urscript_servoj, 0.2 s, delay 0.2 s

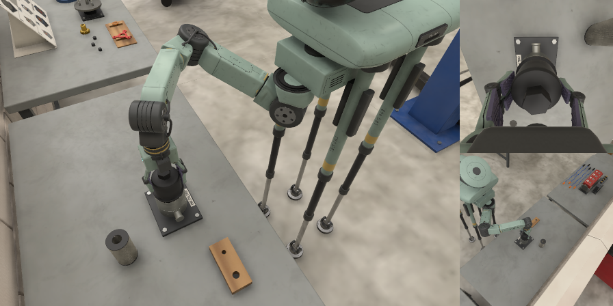R joints 57 114 -78 106 -64 94 148, 678 12 982, 0 0 -100, 99 -10 0, 77. Torso joints 618. Base. Camera 801 516 1688, -36 -53 -77, -83 55 0
servoj([0.9870, 1.9865, -1.3689, 1.8461, -1.1161, 1.6352, 2.5903])
rq_move(91)
set_torso([0.618])
set_base([0.000, 0.000, 0.0000])

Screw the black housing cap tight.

servoj([0.9814, 1.9649, -1.3566, 1.8408, -1.1329, 1.6553, 2.4506])
rq_move(65)
set_base([0.000, 0.000, 0.0001])
